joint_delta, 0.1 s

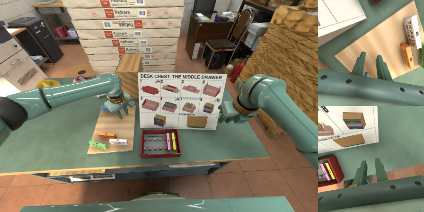R joints 29 49 -23 128 110 -141 101, 394 -290 165, 17 1 -98, -2 -100 -1, 20. L joints 76 34 -88 88 105 -97 -49, 494 173 87, -1 -1 -100, -72 70 0, 27. Torso joints 377. Base. Head -2 50. Camera 130 -2 589, 64 -2 -77, -3 -100 0

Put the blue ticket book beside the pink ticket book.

R501500499500500500501500 L501519517413507512492500 B500500500
